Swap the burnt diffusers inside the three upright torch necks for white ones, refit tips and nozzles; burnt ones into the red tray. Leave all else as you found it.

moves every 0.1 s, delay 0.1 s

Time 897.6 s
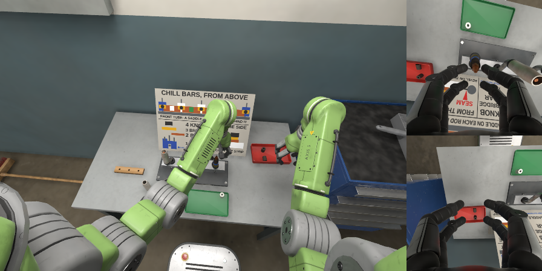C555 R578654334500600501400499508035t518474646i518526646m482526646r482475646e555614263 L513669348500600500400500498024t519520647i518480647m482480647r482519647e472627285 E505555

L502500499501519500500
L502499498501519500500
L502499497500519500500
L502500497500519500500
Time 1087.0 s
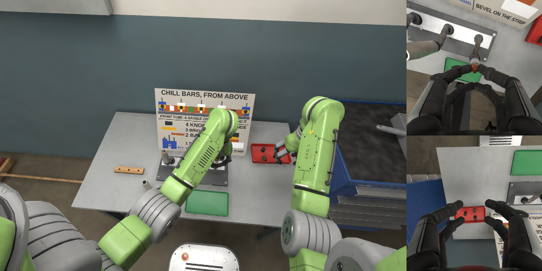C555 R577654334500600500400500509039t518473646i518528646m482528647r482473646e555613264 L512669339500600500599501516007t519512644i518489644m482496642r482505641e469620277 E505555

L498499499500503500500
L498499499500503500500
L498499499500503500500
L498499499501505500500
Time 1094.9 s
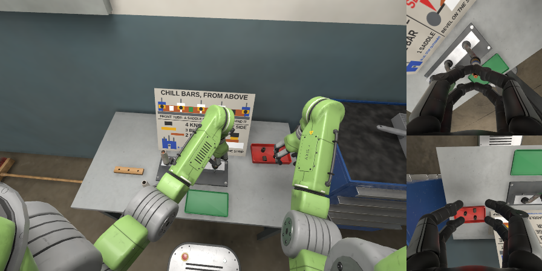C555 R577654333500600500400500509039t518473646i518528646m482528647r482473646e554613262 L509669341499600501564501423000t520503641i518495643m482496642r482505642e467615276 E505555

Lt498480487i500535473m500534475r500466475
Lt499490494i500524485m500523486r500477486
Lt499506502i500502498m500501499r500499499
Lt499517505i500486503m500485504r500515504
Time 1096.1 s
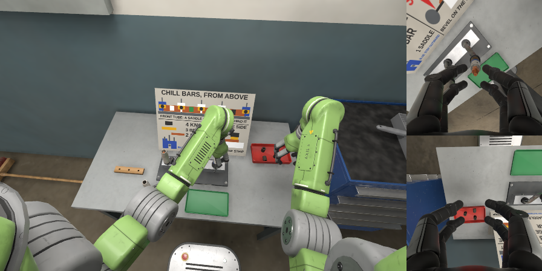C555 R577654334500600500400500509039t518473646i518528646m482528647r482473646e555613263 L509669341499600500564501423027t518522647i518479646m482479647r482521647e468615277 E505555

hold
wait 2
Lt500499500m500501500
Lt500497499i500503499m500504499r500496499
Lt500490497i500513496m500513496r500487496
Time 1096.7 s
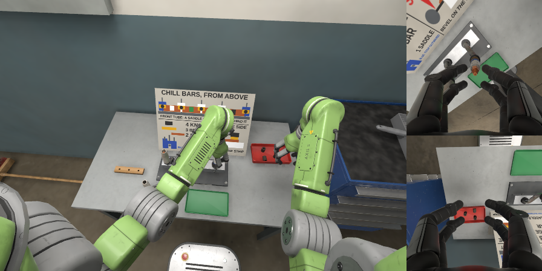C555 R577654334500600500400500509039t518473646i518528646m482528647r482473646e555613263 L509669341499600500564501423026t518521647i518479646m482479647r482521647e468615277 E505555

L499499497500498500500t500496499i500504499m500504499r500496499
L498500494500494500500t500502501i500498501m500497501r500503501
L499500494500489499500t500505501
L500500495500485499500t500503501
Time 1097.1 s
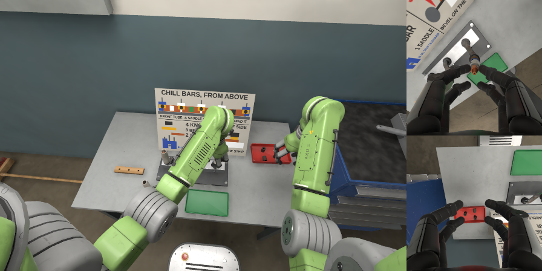C555 R577654334500600500400500509039t518473646i518528646m482528647r482473646e555613263 L509669340499600500567501426015t518516646i518485645m482485645r482515645e467615276 E505555

L500500496500484500500i500498501
L500500497500483500500
L501500497500482500500
L501500497500482500500
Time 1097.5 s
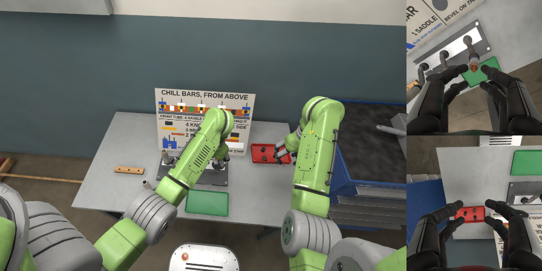C555 R577654334500600500400500509039t518473646i518528646m482528647r482473646e555613263 L509669339500600500583500444022t518519647i518481647m482481646r482519646e467617275 E505555

L501500497500483500500
L501500497500483500500
L501500497500483500500
L501500497500483500500
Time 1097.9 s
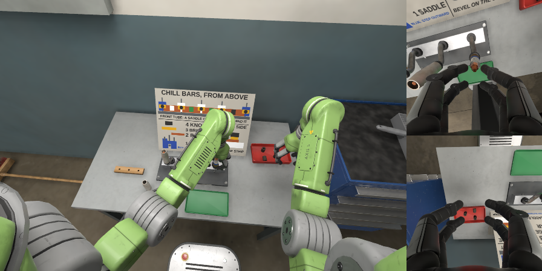C555 R577654334500600500400500509039t518473646i518528646m482528647r482473646e555613263 L510670338500600500595500468022t518519647i518481647m482481646r482519646e467618275 E505555

L501500498500485500500
L501499499500488500500
L501499499500493500500
hold
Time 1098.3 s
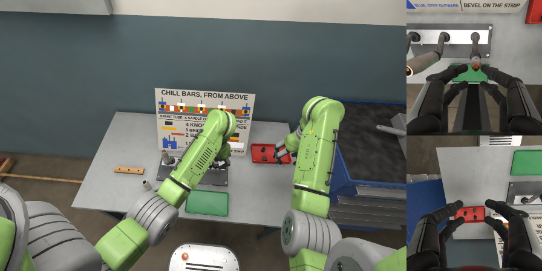C555 R577654334500600500400500509039t518473646i518528646m482528647r482473646e555613263 L511670338500600500600500491022t518519647i518481647m482481646r482519646e468619275 E505555

hold
hold
L499499500
L499499501
L500499501
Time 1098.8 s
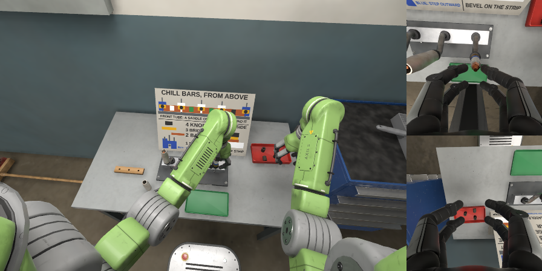C555 R577654334500600500400500509039t518473646i518528646m482528647r482473646e555613263 L511670338500600500600500493022t518519647i518481647m482481646r482519646e468619275 E505555

L500499501
hold
L499499500
hold
hold
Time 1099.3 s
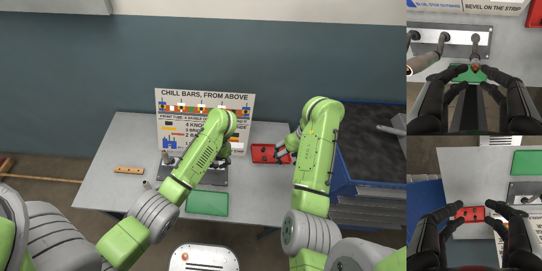C555 R577654334500600500400500509039t518473646i518528646m482528647r482473646e555613263 L511669338500600500600500493022t518519647i518481647m482481646r482519646e468619276 E505555

L500498500t500498500i500503500m500502500r500498500
L500497500t500496499i500506498m500505499r500495499
Lt500487495i500519492m500518493r500482493
Lt500498500i500502500m500502500r500498500
Lt500490496i500514495m500512495r500488495
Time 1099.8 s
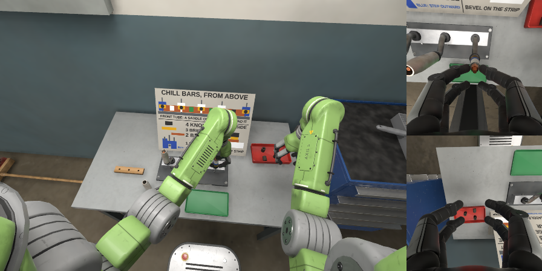C555 R577654334500600500400500509039t518473646i518528646m482528647r482473646e555613263 L511669339500600500600500493011t518514645i518487645m482488644r482512644e468619276 E505555

Lt500478489i500530483m500524486r500476486
L499500499t500469481i500542470m500536473r500464473
Lm500532476r500468476
Lt501469481i500542470m500533476r500467476
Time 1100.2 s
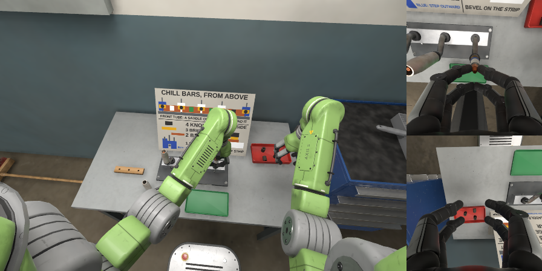C555 R577654334500600500400500509039t518473646i518528646m482528647r482473646e555613263 L511669339500600500600500492007t519512645i518489645m482495641r482505641e468619276 E505555

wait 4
Lt499474486i500536477m500527483r500473483
Lt499480490i500529484m500520489r500480489
Lt499486494i500520491m500512495r500488495
Lr500488495
Li500521490m500513494r500487494
Lt501484493i500522489m500514493r500486493
Li500523489m500515492r500485492
Lt500483492i500524488m500516491r500484491
Lt500482492i500525487m500517491r500483491
Lt500481491i500526486m500518490r500482490
Li500527485m500519489r500481489
Lt500480490i500528485
Li500529484m500520488r500480488
Lt500479489i500529483m500521487r500479487
Li500530483m500522487r500478487
Lt500477488i500531481m500523486r500477486
Li500532480m500524485r500476485
Lt500476487i501533480
Li501534479m500525484r500475484
Lt500475486m500526483r500474483
Li501535477m500527482
Lt500474485i501536477r500473482
Li501537476m500528481r500472481
Lt500473484i501537475m500529480r500471480
Li501538474m500529479
Lt500472484m500530479r500470479
Lt500471482i500540472m500531477r500469477
Li500540471m500532477r500468477
L499499500500502500500t500470481i500541470m500532476r500468476
L498499500500504500500m500533475r500467475
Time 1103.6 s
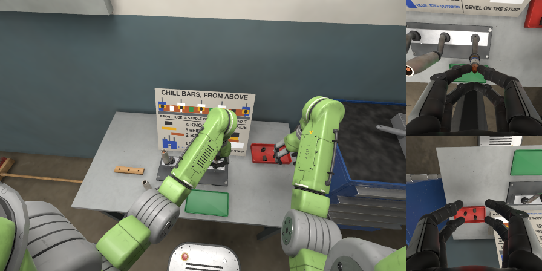C555 R577654334500600500400500509039t518473646i518528646m482528647r482473646e555613263 L511669339500600500600500492007t518512645i518489645m482495642r482505642e468619276 E505555

L498499500500504500500i500542469
L498500500500504500500
L498500499501504500500
L498499499501505500500
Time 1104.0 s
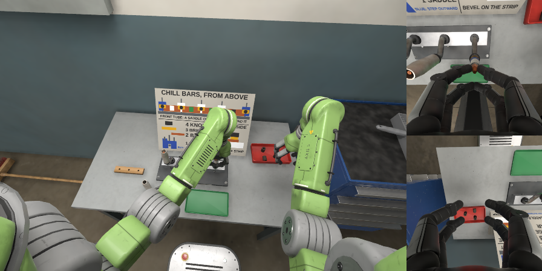C555 R577654334500600500400500509039t518473646i518528646m482528647r482473646e555613264 L511669339499600500599500486007t518512645i518489645m482495642r482505642e468618277 E505555

L498499500500505500500
L498499500500505500500
L498500499500505500500
L498500499500505500500
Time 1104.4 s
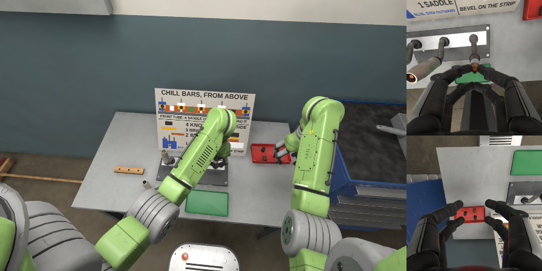C555 R577654334500600500400500509039t518473646i518528646m482528647r482473646e555613263 L511669339499600500598501479007t518512645i518489645m482495642r482505642e468618276 E505555

L498500499500504500500
L498500499500504500500
hold
hold
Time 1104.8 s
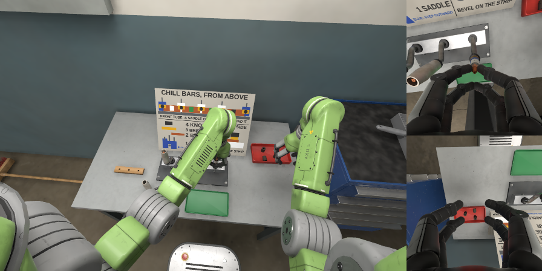C555 R577654334500600500400500509039t518473646i518528646m482528647r482473646e555613263 L510669339499600500596501473007t519512645i518489645m482495642r482505642e468618276 E505555

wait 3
L499500498500501500500
hold
hold
L498499498500501499500
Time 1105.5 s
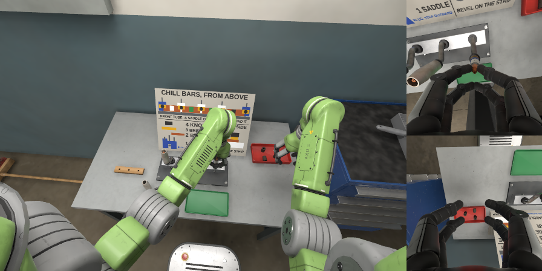C555 R577654334500600500400500509039t518473646i518528646m482528647r482473646e555613263 L511669339499600500596501472007t519512645i518489645m482495642r482505642e468618276 E505555

L498499498500502499500
L498500499500503500500
L498500499500505500500
L498500499500505500500
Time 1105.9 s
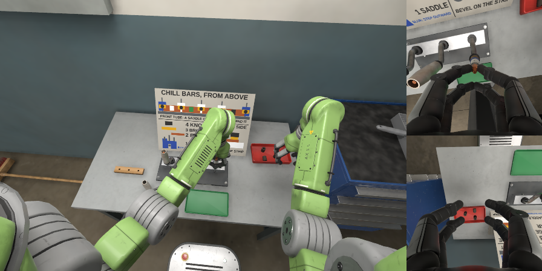C555 R577654334500600500400500509039t518473646i518528646m482528647r482473646e555613263 L510669339500600500595500469007t519512645i518489645m482495642r482505642e467618276 E505555

L498499499500505500500
L498499499500505500500
L498499499500505500500
L498499499500504500500i501542469
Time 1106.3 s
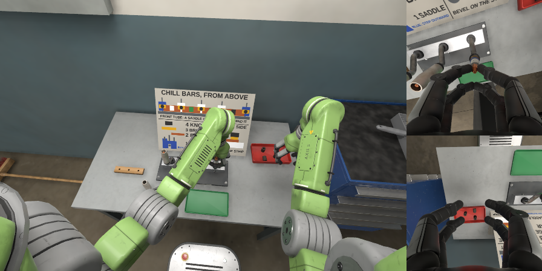C555 R577654334500600500400500509039t518473646i518528646m482528647r482473646e555613263 L510669339500600500593500462007t519512645i518489645m482495642r482505642e467618276 E505555

L498499498500503500500i501542469
Li501542469
Li502542469
Li502542469
Li502542469
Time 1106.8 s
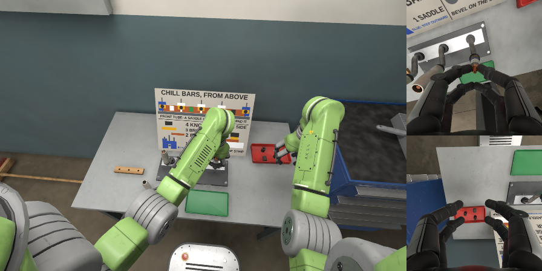C555 R577654333500600500400500509039t518473646i518528646m482528647r482473646e555613263 L510669339500600500591500460007t520512645i518489645m482495642r482505642e467617275 E505555

Li502542469
Li502542469
Li502542469
Li502542469
Li502542469
Li502542469
Li502542469
Li503542469
Li503542469
L499499498500502500500i503542469
L499499499500504500500i503542468
L498499499500505500500i503542468
L499499499500505500500i503542469
L499500499500504500500i503542469
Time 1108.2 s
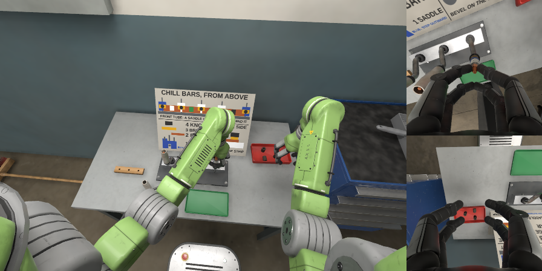C555 R577654334500600500400500509039t518473646i518528646m482528647r482473646e555613263 L510669339500600500590500456007t520512645i518489645m482495642r482505642e467617276 E505555

L499500499500504500500i503542469
Li503542469
Li504542469
Li504542468
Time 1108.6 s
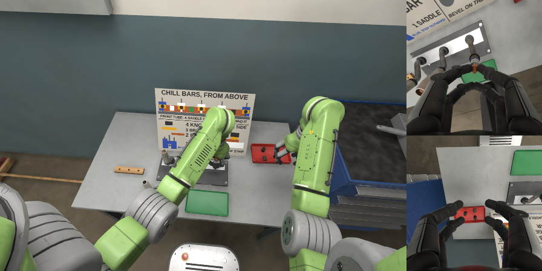C555 R577654334500600500400500509039t518473646i518528646m482528647r482473646e555613263 L510669339499600500588500452007t520512645i518489645m482495642r482505642e468617276 E505555

Li504542468
Li504542468
Li504542468
Li504542469
Lt498471482i504542469
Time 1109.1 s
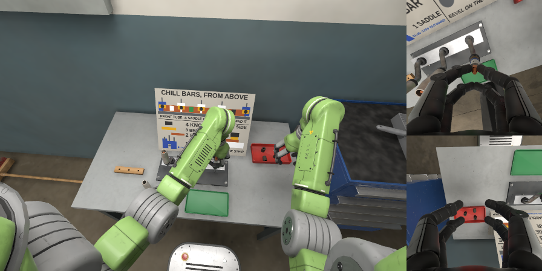C555 R577654333500600500400500509039t518473646i518528646m482528647r482473646e555613263 L510669339499600500588500452006t518511645i518489645m482495642r482505642e468617276 E505555

Li504542468
Li504542468
L498499497i504542468
Li504542468
L499499498i504542468
Li504542468
Li504542468
Li504542468
Lt499474486i502537475m500529480r500471480
Lt500489495i502518492m500514493r500486493
Lt500501500i500500501m500500501r500500501
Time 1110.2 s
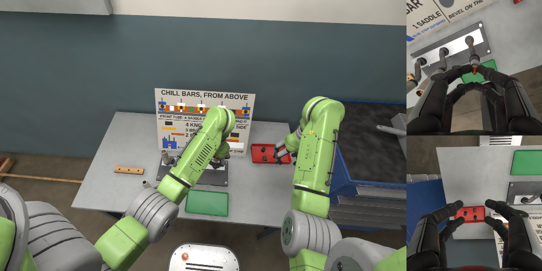C555 R577654333500600500400500509039t518473646i518528646m482528647r482473646e555613263 L510669340499600500588500452006t518511645i518489645m482495642r482505642e468617276 E505555

Lt500501500i500499500m500499500r500501500
Lt500501499i500499499m500499499r500501499
Lt500501499i500499499m500499499r500501499
Lt500504500i500496500m500496500r500504500
Lt500511501i500489501m500487502r500513502
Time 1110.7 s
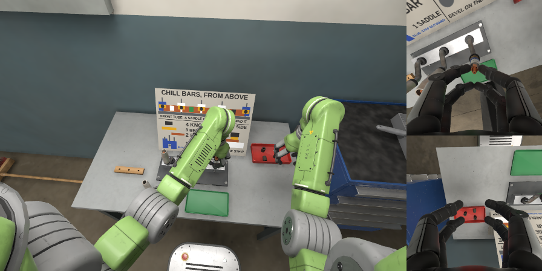C555 R577654334500600500400500509039t518473646i518528646m482528647r482473646e555613263 L510669340499600500587500451013t519514645i518486645m482493643r482508643e468617276 E505555

Lt500509501i500489501m500486503r500514503
Lt500506501i500493501m500488503r500512503
Lm500493502r500507502
L499497499m500496501
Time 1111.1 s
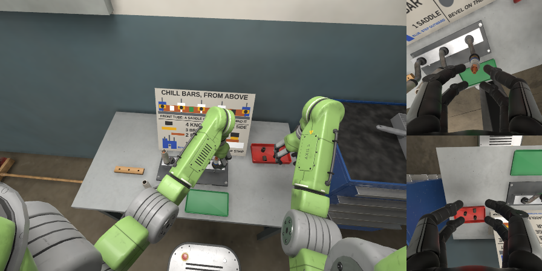C555 R577654334500600500400500509039t518473646i518528646m482528647r482473646e555613263 L510669340499600500587500451033t519524646i518476646m482479646r482521645e468617276 E505555

L498495499
L498494498501499500500r500501500
L499492498501497500500m500499500r500501500
L500490499500493500500
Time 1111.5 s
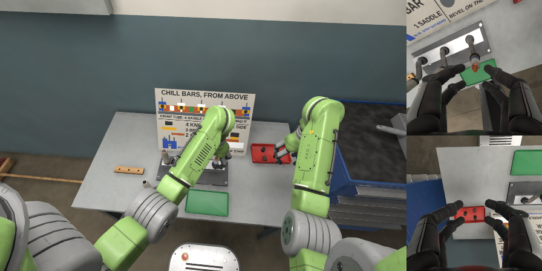C555 R577654334500600500400500509039t518473646i518528646m482528647r482473646e555613263 L509667339499600500588501452034t519525646i518475647m482476647r482524646e467616276 E505555

L500490499500490500500i500499500m500499500r500501500
L499489499500488500500
L497488499500487499500
L495488499500486500500
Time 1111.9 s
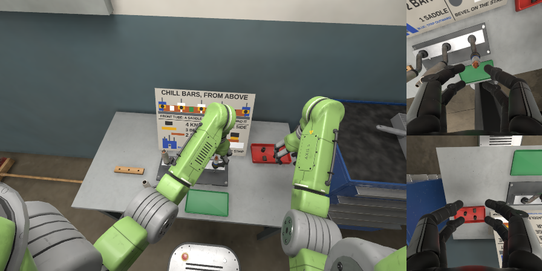C555 R577654334500600500400500509039t518473646i518528646m482528647r482473646e555613263 L510663339499600500593501464034t519525646i518475647m482475647r482525646e468615276 E505555

L494489499500486500500
L492489499500486500500
L490489499500486500500t500501500m500499500r500501500
L489490500499485500500
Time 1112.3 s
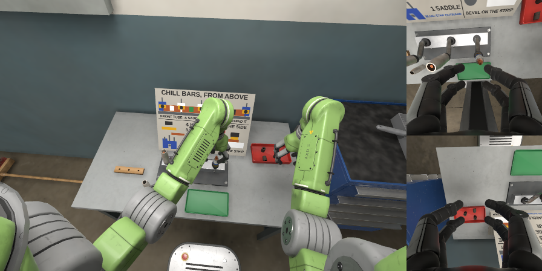C555 R577654334500600500400500509039t518473646i518528646m482528647r482473646e555613263 L507658339500600500599500485035t519525646i518474647m482475647r482525646e467614276 E505555

L487491501499485500500
L485492502500485500500
L484492502500484501500i500499500
L484493501500484501500
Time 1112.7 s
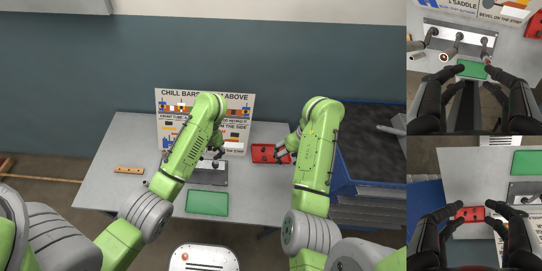C555 R577654334500600500400500509039t518473646i518528646m482528647r482473646e555613263 L502654340500600500600500508036t519526646i518474647m482474647r482526647e465613276 E505555

L483493501500484500500
L482494501500483500500
L482495502500483500500t500501500m500499500r500501500
L481496503500483500500
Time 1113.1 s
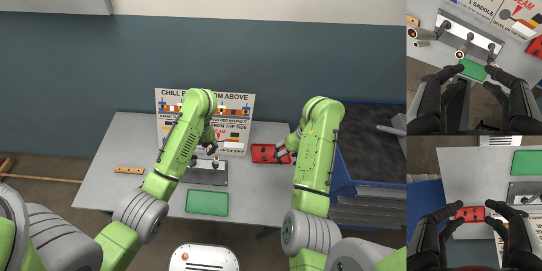C555 R577654334500600500400500509039t518473646i518528646m482528647r482473646e555613263 L495652341500600500594500533036t519526646i518474647m482474647r482526647e462612275 E505555

L481497503500482500500
L481497503500482501500
L480497503500482501500t500501500i500499500
L479498502500482500500
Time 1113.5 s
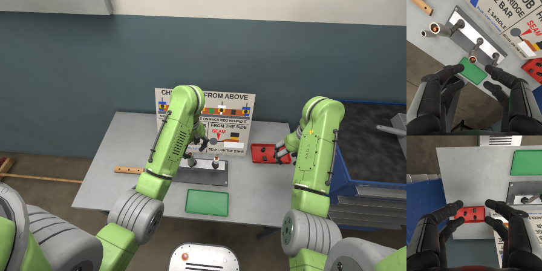C555 R577654334500600500400500509039t518473646i518528646m482528647r482473646e555613263 L487650343500600500582500557037t519527646i518474647m482473647r482527647e460613275 E505555

L478499502500483500500
L477500503500482500500
L477500504500482500500i500499500m500499500r500501500
L478501504500482501500
